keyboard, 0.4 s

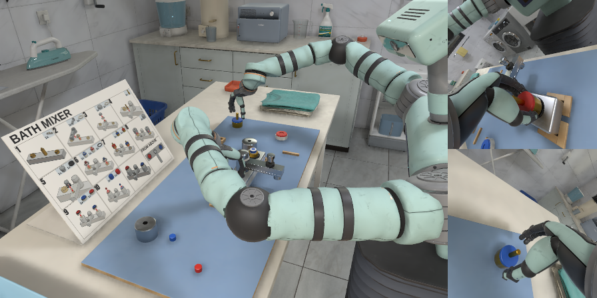R 39 518 1182, 0 100 0, -50 0 87, 61, tips 12 2 105, 20 76 106, 6 76 105. L 5 508 726, 1 100 0, -86 1 -51, 34, tips 14 -17 105, 20 -63 106, 6 -64 105. Base. Camera 587, -1 50 87, 100 3 0

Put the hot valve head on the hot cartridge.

L> z6 thumb 1 12 2 index 0 -9 1 middle 0 -9 1
